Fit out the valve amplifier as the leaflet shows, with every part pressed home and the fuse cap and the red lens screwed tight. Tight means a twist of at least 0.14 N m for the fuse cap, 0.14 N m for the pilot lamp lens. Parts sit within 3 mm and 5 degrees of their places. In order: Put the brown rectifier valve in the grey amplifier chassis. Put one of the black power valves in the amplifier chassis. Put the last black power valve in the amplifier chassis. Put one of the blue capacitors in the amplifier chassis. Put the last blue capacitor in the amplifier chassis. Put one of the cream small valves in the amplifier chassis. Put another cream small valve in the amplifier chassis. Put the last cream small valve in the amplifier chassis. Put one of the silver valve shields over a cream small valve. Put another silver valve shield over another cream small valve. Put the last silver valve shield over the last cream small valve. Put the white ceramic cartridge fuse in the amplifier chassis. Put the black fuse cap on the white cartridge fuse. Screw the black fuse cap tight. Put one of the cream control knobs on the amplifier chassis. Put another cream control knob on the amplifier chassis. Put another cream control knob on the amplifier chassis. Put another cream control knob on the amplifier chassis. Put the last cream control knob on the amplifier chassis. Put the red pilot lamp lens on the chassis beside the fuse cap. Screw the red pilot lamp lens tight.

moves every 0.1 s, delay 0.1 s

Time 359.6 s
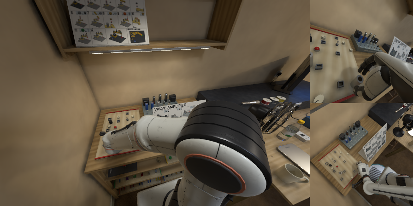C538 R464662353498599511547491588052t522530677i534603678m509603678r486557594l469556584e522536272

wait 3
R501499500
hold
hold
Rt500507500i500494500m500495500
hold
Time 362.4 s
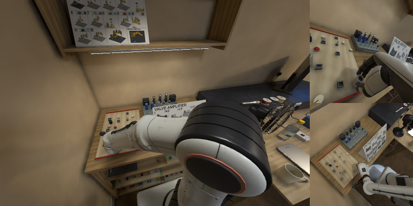C538 R464662354498599511547491588024t521543676i534588678m509589677r486558585l469558576e523536272

R501490500t504529490i497483494r500501497l500501497
R500484503t504530490m499487495r500501497
R498478508r500502498l500501498
R494473517t504531489r499502498
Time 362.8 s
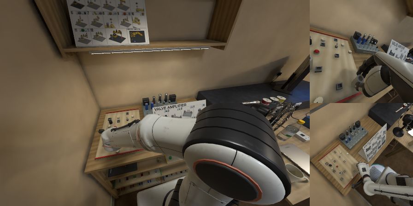C538 R464656355498599511547491588023t521543677i534587678m509588677r486560581l469559573e525536270

R491470526t504532489i497483494m500486495
R490471531500500499500
R491473534
R496479536
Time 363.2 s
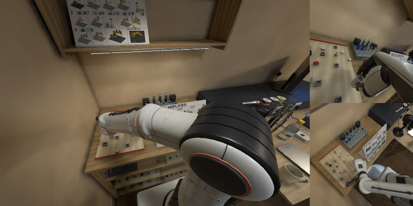C538 R460644366499599511547491588023t521543677i534587678m509588678r485561579l469560572e524536271

R502483541
R506488543
R508490544
R509490544
